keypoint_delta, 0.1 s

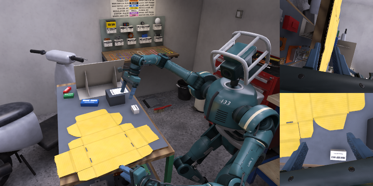R -75 571 1011, -31 93 -22, -56 0 83, 84. L -68 720 583, -71 23 66, -12 -97 21, 26. Base. Camera 1596, 0 49 87, 100 -1 0

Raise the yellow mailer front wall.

R480491542504503503505503503 L495502505500500499500499499
